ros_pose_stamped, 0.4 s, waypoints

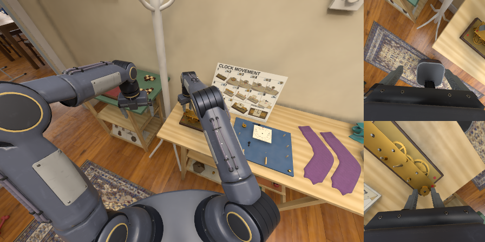R 650 -111 97, 0 0 -100, -36 93 0, 34. L 496 142 250, 0 0 -100, 0 -100 0, 110. Base. Camera 51 -9 737, 62 -7 -78, -11 -99 0
right_pose: {position: {x: 0.6503, y: -0.1108, z: 0.0975}, orientation: {x: 0.181, y: -0.983, z: -0.001, w: 0.002}}
right_gripper: {position: 0.0337}
left_pose: {position: {x: 0.4959, y: 0.1425, z: 0.2496}, orientation: {x: -1.000, y: 0.000, z: 0.001, w: 0.000}}
left_gripper: {position: 0.1100}
base: {forward: 0.0000, left: 0.0000, turn_left: 0.000}

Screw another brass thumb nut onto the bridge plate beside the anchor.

right_pose: {position: {x: 0.6373, y: -0.1473, z: 0.1465}, orientation: {x: 0.320, y: -0.947, z: -0.001, w: 0.000}}
right_gripper: {position: 0.0397}
left_pose: {position: {x: 0.4960, y: 0.1427, z: 0.2496}, orientation: {x: -1.000, y: 0.000, z: 0.000, w: 0.000}}
base: {forward: -0.0001, left: 0.0001, turn_left: 0.000}
